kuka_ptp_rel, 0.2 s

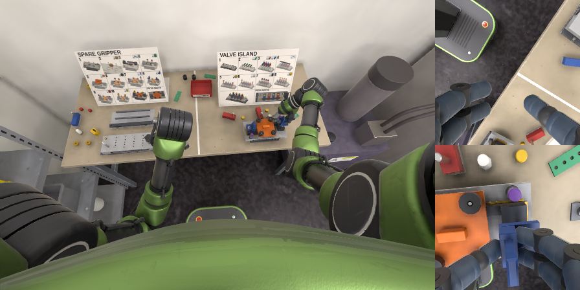R joints 23 22 68 34 -104 71, 559 -365 129, 0 -5 -100, 2 -100 5, 9, tips 0 -12 144, 12 14 146, -12 14 147. L joints -30 -4 141 -35 -109 -142, 382 113 349, -1 0 -100, 89 46 0, 32, tips 0 25 146, 12 -24 146, -12 -24 147. Torso joints 844. Base. Head -4 67. Camera 92 -6 965, 39 -3 -92, -7 -100 0

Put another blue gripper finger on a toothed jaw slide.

R: PTP_REL {A1 -0.38, A2 -0.01, A3 -1.60, A4 -0.87, A5 1.45, A6 -1.10}
R: GRIP(0.0)
L: GRIP(32.0)
